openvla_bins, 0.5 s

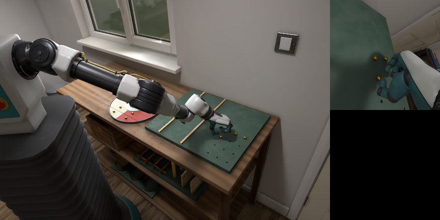R 270 116 1074, 19 88 43, 97 -23 5, 10, tips 18 29 107, 17 65 108, 6 44 74, -10 41 66, -21 39 59. Base. Camera 814, -11 -79 -60

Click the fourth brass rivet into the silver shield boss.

130 132 130 128 128 128 28 128 128 128 128 128 128 128 128 128 128 128 128 128 128 128 128 128 128
